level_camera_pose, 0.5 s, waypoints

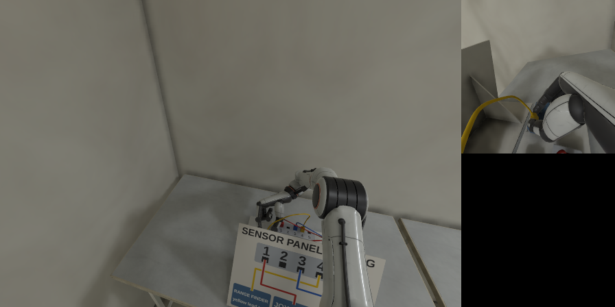R 146 739 464, -22 63 -75, -96 0 28, 6, tips 23 45 176, 23 82 178, 10 64 89, -15 61 80, -31 59 73. Base. Camera 815, 0 58 81, 100 0 0
R537685366478563425404500528006t500500500i500500500m500500500r500500500l500500500 B500500500

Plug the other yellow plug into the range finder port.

R537681366478563425404500528005t499502500i499504500m500499506r501499506l500499504
